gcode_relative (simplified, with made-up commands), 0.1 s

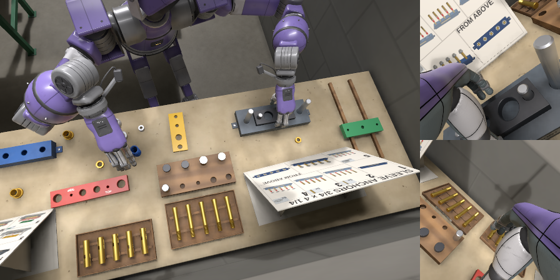R 480 -227 249, 0 0 -100, 100 0 0, 96, tips 15 -12 123, 21 106 124, 4 106 125, -13 107 122. L 509 299 59, 0 4 -100, -98 21 0, 75, tips 15 -2 124, 24 -92 125, 6 -92 125, -10 -40 66. Base. Camera 748 -120 920, -27 16 -95, 41 91 4

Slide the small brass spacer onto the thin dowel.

T2 G91 G1 X0.1 Y0.5 Z12.3 A0.0 B0.0 C0.0 S75.1
